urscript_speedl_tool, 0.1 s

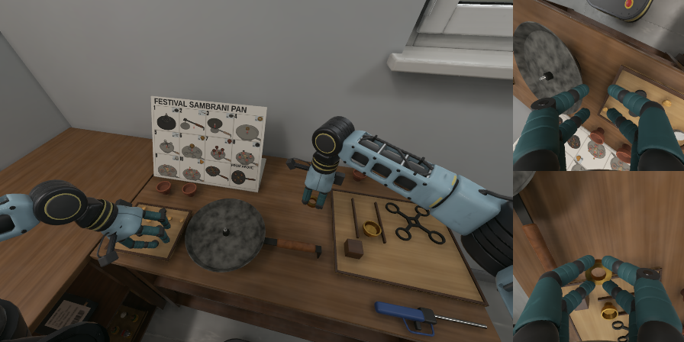R 163 470 353, 1 100 0, 40 -1 92, 8, tips 19 -12 130, 19 12 130, -19 13 131, -19 -12 131. L -249 481 249, 42 89 18, -88 45 -13, 23, tips 19 19 131, 19 -20 131, -19 -19 131, -19 20 131. Base. Head 12 45. Camera 587, 0 71 71, 100 0 0

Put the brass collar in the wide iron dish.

speedl(in_tool([0.144, -0.129, -0.006, -0.01, 0.02, 0.19]), a=5) # right
rq_move(255) # right
set_thumb([0.000, 0.000, 0.000]) # right
set_index([0.000, 0.000, 0.000]) # right
set_middle([0.000, 0.000, 0.000]) # right
set_ring([0.000, 0.000, 0.000]) # right
speedl(in_tool([0.000, 0.000, 0.000, 0.00, 0.00, 0.00]), a=5) # left
rq_move(202) # left
set_thumb([0.000, 0.000, 0.000]) # left
set_index([0.000, 0.000, 0.000]) # left
set_middle([0.000, 0.000, 0.000]) # left
set_ring([0.000, 0.000, 0.000]) # left
set_base([0.000, 0.000, 0.00])
set_head([0.00, 0.00])
